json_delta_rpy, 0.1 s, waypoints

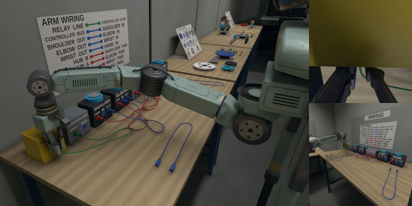R 824 283 59, 0 -1 -100, 2 -100 1, 13. Base. Camera 236 650 547, 42 -78 -46, -88 -47 0

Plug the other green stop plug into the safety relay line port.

{"arm": {"position": {"x": -0.3, "y": -0.1, "z": 0.0}, "rotation": {"roll": 0.1, "pitch": -1.0, "yaw": -0.3}, "grip": 0.00}, "base": {"forward": 0.0, "left": 0.1, "turn_left": 0.0}}
